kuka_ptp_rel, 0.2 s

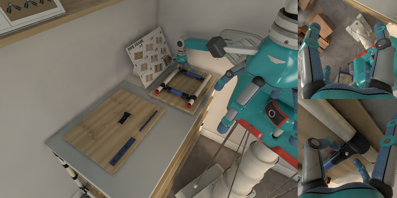R joints -50 44 53 67 68 -86 88, -128 -743 847, -5 10 -99, -93 -38 0, 41, tips 0 -27 111, 95 0 110, 0 27 111, -96 0 108. L joints 132 18 -76 41 -57 115 -31, 417 -18 1391, 0 0 -100, 0 -100 0, 126, tips 0 73 123, 73 0 123, 0 -73 123, -73 0 123. Torso joints 522. Base. Camera 679 60 1616, -39 -60 -70, -84 54 0

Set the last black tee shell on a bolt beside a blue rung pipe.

R: PTP_REL {A1 -3.12, A2 -1.23, A3 2.91, A4 5.40, A5 0.81, A6 -0.57, A7 1.61}
R: GRIP(40.8)
L: PTP_REL {A1 0.02, A2 -0.08, A3 -0.01, A4 -0.12, A5 -0.01, A6 0.03, A7 -0.05}
